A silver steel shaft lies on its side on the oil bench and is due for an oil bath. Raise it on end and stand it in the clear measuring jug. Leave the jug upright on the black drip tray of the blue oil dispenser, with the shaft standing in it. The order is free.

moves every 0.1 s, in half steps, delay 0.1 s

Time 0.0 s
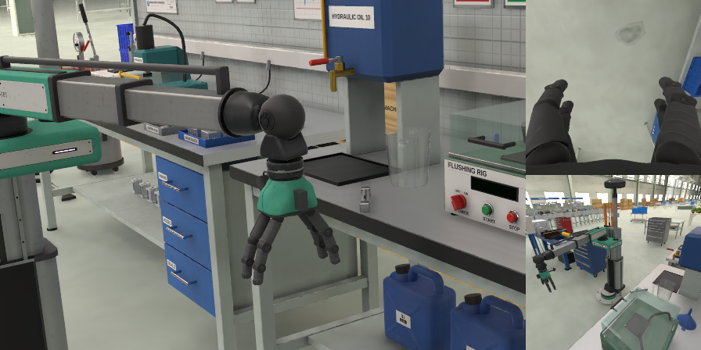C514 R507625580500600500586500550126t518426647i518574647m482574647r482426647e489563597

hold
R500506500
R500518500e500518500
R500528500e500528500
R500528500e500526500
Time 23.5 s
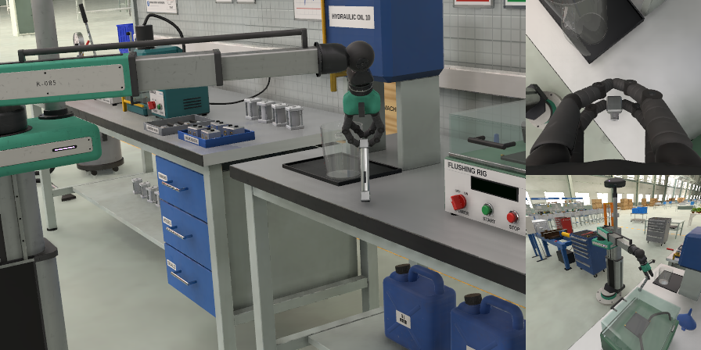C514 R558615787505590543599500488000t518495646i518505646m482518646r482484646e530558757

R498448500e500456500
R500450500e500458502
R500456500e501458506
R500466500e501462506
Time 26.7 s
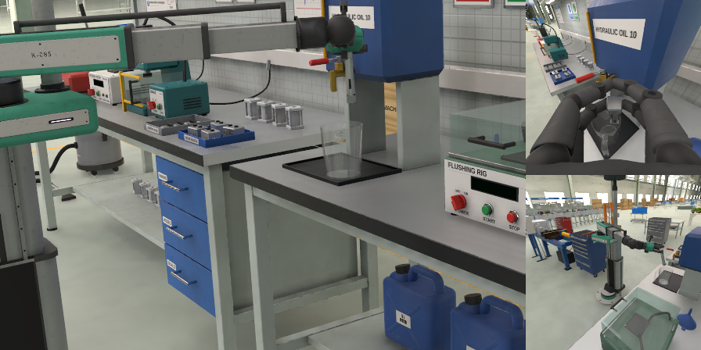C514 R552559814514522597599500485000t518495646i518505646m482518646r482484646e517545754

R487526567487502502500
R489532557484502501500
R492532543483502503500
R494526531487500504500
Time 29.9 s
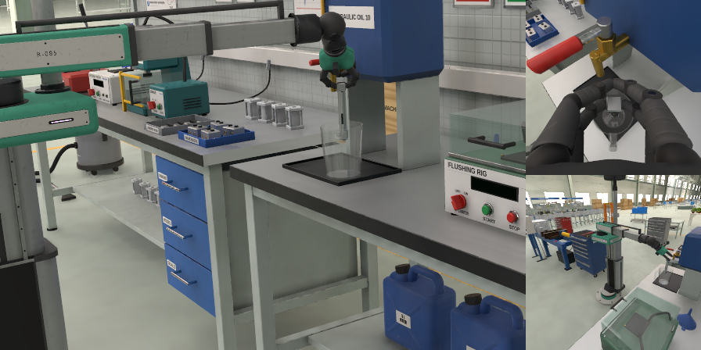C514 R549586838512566574599500484000t518495646i518505646m482518646r482484646e517546786

R498502500
hold
R500500500
hold
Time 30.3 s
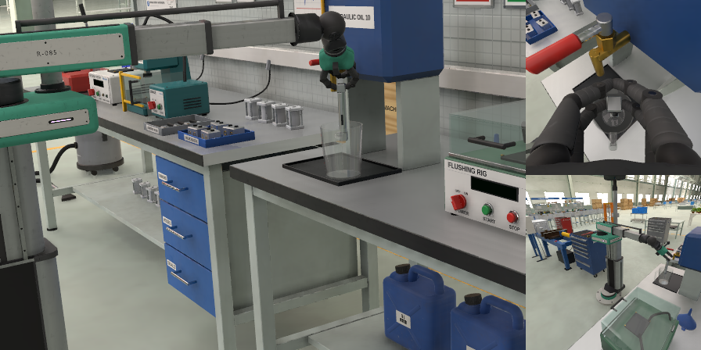C514 R549587838512567573599500484000t518495646i518505646m482518646r482484646e517545786

hold
hold
R498506500e500506500
R498518500e500520500
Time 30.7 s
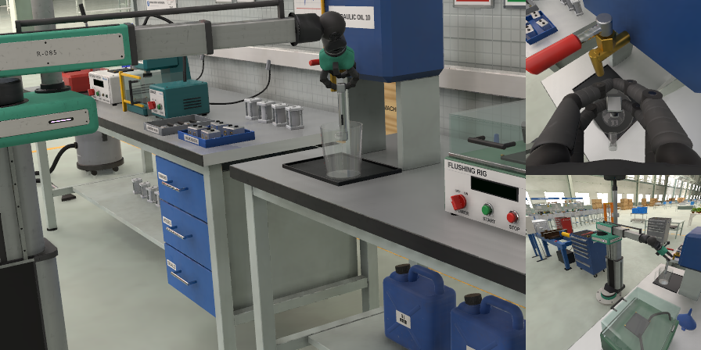C514 R549587838512567573599500484000t518495646i518505646m482518646r482484646e517546786

R500534500e500534500
R500546498e502542502
R500556498e501544504
R500556500e501544504
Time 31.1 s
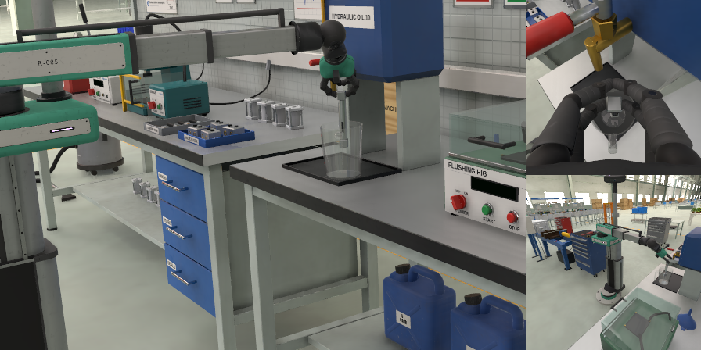C514 R549595838512567573599500484000t518495646i518505646m482518646r482484646e517555787

R500552500e502542502
R498550498e500542500
R498548498e500542500
R500546500e500542500
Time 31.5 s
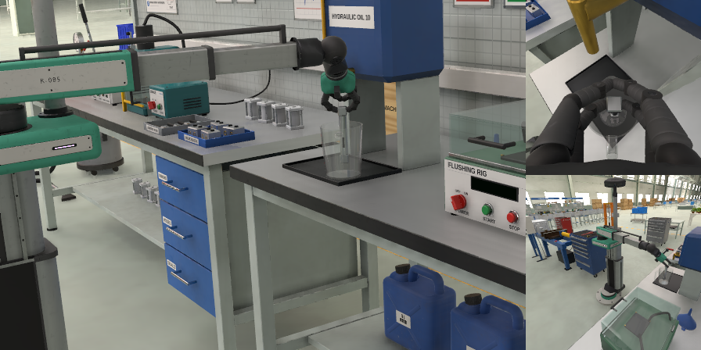C514 R549605838512568572599500484000t518495646i518505646m482518646r482484646e517565787

R500536500e499542496
R500520498e499526496
R498506498
hold
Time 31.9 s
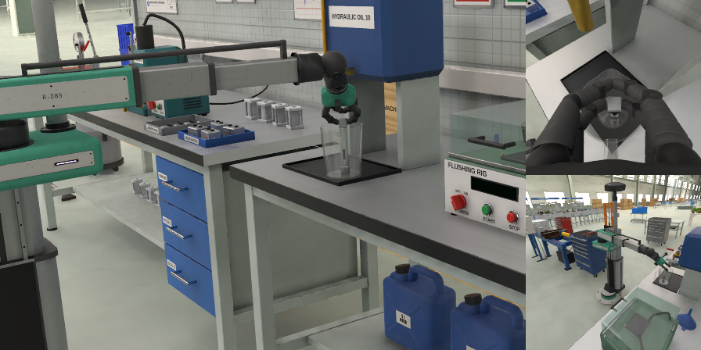C514 R549612838512567574599500484000t518495646i518505646m482518646r482484646e517571786

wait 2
Rt500521487i500468478m500467482r500533481
Rt500508494i500483489m500478490r500521490
Rt500487500i500509498m500500498r500499498
Rt500478501i500527501m500514501r500484501
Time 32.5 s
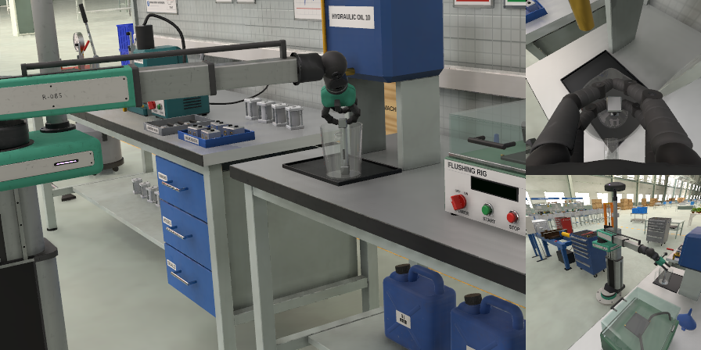C514 R549612838512567573599500484000t518492645i518504645m482518646r482483646e517570786

Ri500529502m500516501r500482501
R500500500t500482501m500516501r500483501
Rm500507500r500493500
Rm500501500
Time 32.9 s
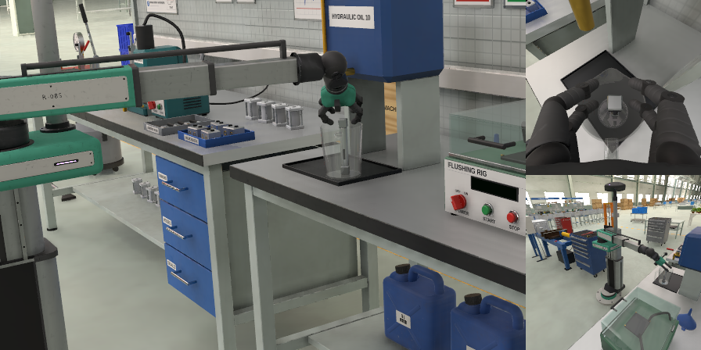C514 R549612838512567573599500484047t518469647i518532647m482534647r482466647e517570786

Rr500501500
R498496498504500499500
R499488494508500500500
R498480487513500498500
